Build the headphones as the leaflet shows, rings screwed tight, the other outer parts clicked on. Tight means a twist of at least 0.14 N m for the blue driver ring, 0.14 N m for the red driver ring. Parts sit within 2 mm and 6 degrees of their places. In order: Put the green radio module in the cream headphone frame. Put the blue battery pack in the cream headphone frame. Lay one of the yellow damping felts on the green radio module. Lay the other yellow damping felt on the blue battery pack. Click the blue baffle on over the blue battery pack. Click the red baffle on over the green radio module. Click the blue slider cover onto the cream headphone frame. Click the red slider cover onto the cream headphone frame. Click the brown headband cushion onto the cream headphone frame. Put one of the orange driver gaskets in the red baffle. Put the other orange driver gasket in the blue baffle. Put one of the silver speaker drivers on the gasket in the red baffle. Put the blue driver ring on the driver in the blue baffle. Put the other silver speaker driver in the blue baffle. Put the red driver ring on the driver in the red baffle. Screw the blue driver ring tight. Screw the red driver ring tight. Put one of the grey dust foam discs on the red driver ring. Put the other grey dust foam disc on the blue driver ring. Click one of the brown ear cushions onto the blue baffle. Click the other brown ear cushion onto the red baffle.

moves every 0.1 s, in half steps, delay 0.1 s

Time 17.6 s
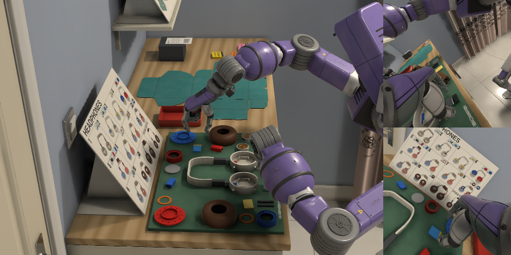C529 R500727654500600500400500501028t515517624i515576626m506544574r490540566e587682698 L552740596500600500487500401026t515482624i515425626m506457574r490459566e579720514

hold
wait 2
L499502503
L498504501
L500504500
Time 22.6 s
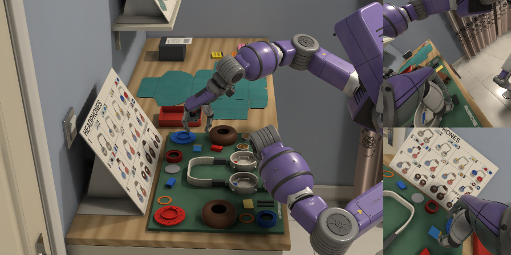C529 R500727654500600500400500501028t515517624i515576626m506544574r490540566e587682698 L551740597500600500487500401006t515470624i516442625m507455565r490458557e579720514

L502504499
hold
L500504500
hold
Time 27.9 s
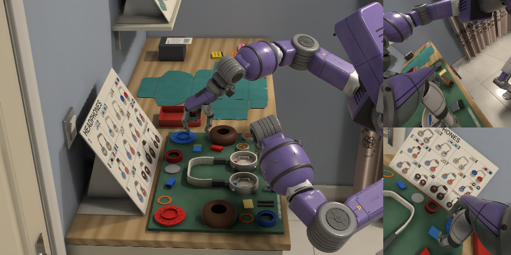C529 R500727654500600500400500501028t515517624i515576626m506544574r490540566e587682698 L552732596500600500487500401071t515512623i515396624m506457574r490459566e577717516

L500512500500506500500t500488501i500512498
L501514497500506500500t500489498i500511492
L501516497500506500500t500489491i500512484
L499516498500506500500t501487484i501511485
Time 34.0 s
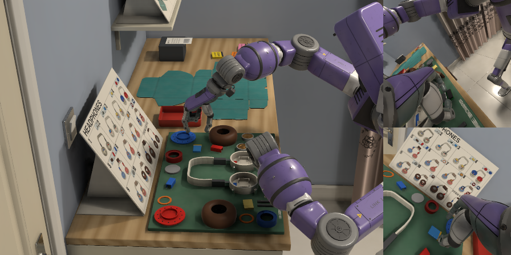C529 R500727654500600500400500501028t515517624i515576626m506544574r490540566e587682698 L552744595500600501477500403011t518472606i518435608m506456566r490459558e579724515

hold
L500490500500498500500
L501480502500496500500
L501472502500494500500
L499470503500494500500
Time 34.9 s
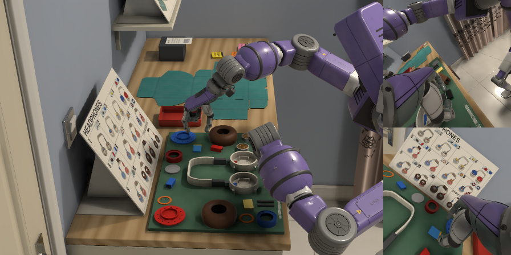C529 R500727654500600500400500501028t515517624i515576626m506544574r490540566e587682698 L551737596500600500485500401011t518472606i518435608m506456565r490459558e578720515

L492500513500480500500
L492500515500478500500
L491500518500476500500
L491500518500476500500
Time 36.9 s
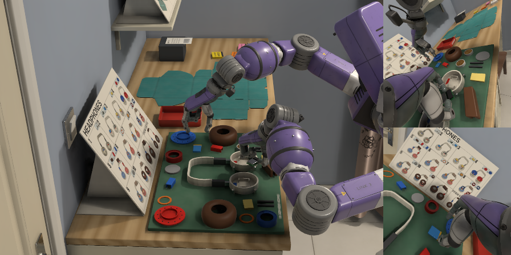C529 R500727654500600500400500501028t515517624i515576626m506544574r490540566e587682698 L542736616501600500573500432011t518472606i518435608m506456565r490459558e569714529

L490500520501472502500
L490502520500472500500
L491500522500472500500
L490500520498474501500
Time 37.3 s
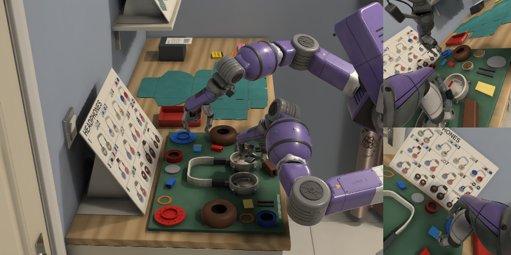C529 R500727654500600500400500501028t515517624i515576626m506544574r490540566e587682698 L540736621500600501586500448011t518472606i518435608m506456565r490459558e567712536

L491500518498474501500
L493500517500476500500
L493498517500476500500
L492498515501478502500
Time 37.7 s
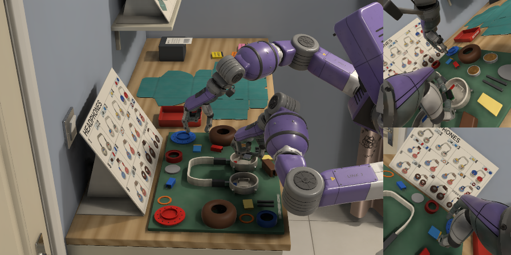C529 R500727654500600500400500501028t515517624i515576626m506544574r490540566e587682698 L538737625500600500594500465011t518472606i518435608m506456565r490459558e564711543

L493500517501478502500
L492502515500480500500
L494500513500482500500
L493502511500482500500
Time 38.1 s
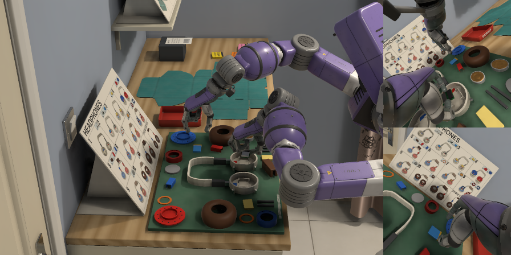C529 R500727654500600500400500501028t515517624i515576626m506544574r490540566e587682698 L537736628500600500598500480011t518472606i518435608m506456565r490459558e563710550

L495504510498484501500
L497508509498488501500
L498516507500492500500e499500509
L499522503
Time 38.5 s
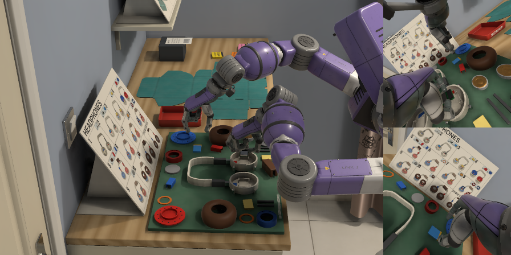C529 R500727654500600500400500501028t515517624i515576626m506544574r490540566e587682698 L536737630500600500600500492011t518472606i518435608m506456565r490459558e563709555

L500516500
hold
hold
hold
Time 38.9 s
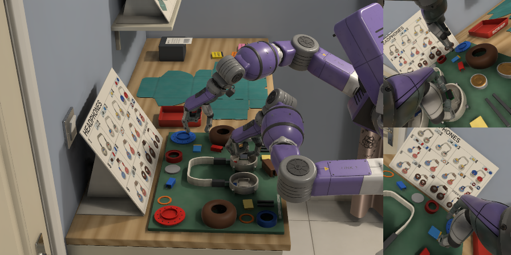C529 R500727654500600500400500501028t515517624i515576626m506544574r490540566e587682698 L536740631500600500600500493011t518472606i518435608m506456565r490459558e563710555

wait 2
L500502500
L498504501
L498506501
L500508500
L501508502
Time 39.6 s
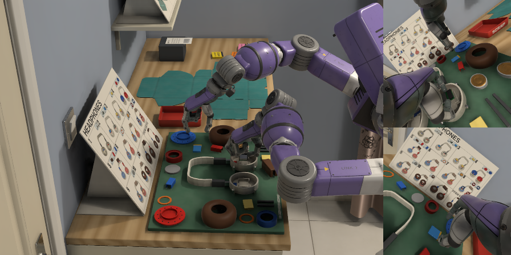C529 R500727654500600500400500501028t515517624i515576626m506544574r490540566e587682698 L535741631500600500600500493011t518472606i518435608m506456565r490459558e563710555

L500506500
L500506500
hold
hold
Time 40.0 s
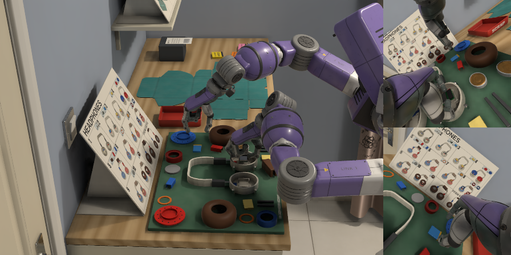C529 R500727654500600500400500501028t515517624i515576626m506544574r490540566e587682698 L535742631500600500600500493011t518472606i518435608m506456565r490459558e563711555

L500500500
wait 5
Lt500498499i500505498m500499500r500499499
L501500497
hold
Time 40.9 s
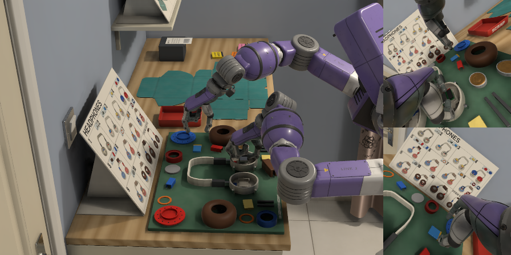C529 R500727654500600500400500501028t515517624i515576626m506544574r490540566e587682698 L535742631500600500600500493011t518472606i517435608m506456565r490458557e563711555

hold
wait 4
L499500503
hold
hold
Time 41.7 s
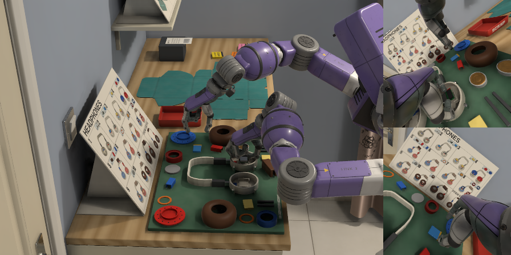C529 R500727654500600500400500501028t515517624i515576626m506544574r490540566e587682698 L535742631500600500600500493012t518472606i517435608m506456565r490458557e563711555

hold
hold
hold
hold
L502500499
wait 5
Lt500499500i501503499
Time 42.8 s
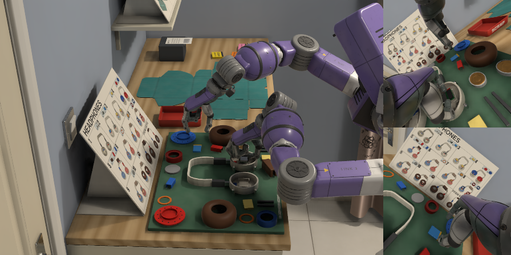C529 R500727654500600500400500501028t515517624i515576626m506544574r490540566e587682698 L536742631500600500600500493012t518472606i517435608m506456565r490458557e563711555

Lt501500500i500501500
Lt500501500i500499500
Lt500502500i500498500
Lt499503500i500497500
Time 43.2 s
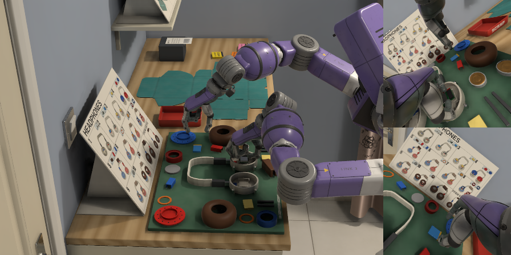C529 R500727654500600500400500501028t515517624i515576626m506544574r490540566e587682698 L536742631500600500600500493013t518473607i517434608m506456565r490458557e563711555

Lt499503500i499497499
Lt499503500i499496500m500501503r500501503
Lm500501504
Li500499500r500501503
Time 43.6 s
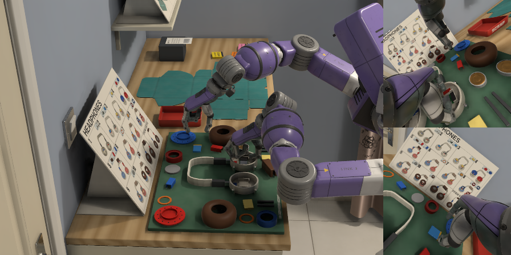C529 R500727654500600500400500501028t515517624i515576626m506544574r490540566e587682698 L536742631500600500600500493018t517476607i517430608m506456566r490458558e563711555

Lt500501500m500500501
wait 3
Lt500501500
hold
hold
R505488503 L499488498t499503500i499498500m500500503r500501503
R512476504 L499472498m500500504r500501504
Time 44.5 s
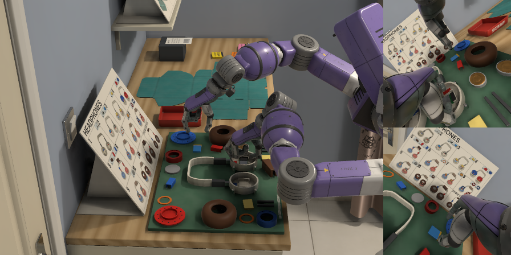C529 R500727654500600500400500501028t515517624i515576626m506544574r490540566e587682698 L536742631500600500600500493020t517478606i517430607m506456568r490459560e563711555

R520466508 L500460494t500501500i500498500m500500505r500501504e501464496
R525464511 L501456489r500500503e503452489
R533464516 L499460471500502500500t500499500m500500502
R540468520 L501468453
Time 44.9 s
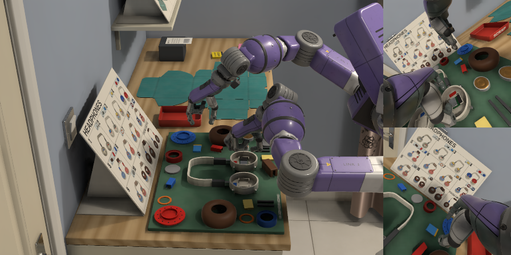C529 R504720656499600500400499501028t515517624i515576626m506544574r490540566e590679700 L535734629500600500600500493022t517479606i517427608m506457573r490460565e563705554

R549474528 L502482438500504500500
R557480532 L502490430500504500500e514498430
R563486536499502498500 L501494426500504500500
R565488537 L497492421500504500500
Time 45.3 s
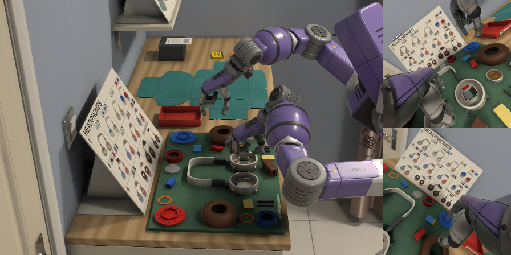C529 R515715662499600500400499502028t515517624i515576626m506544574r490540566e598677707 L536731616500600500600500491022t516479606i517427608m506457574r490460566e565703542

R570488538500502500500 L497494417499506498500
R572488539e556514547 L499492414499506498500
R575486542501502497500 L498492412500504500500
R573486543 L499492414500504500500
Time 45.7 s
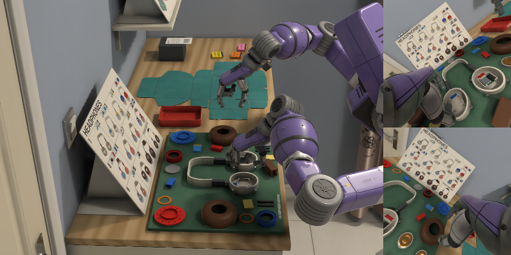C529 R530713670499600500400499503028t515517624i515576626m506544574r490540566e609678718 L535729598500600500599500486022t516479606i517427608m506457574r490460566e571705526

R573488541499502498500 L501494413499506498500e549502427
R570490540 L499492416
R570490540 L501492415500504500500
R566488539501502497500 L502494417498504501500
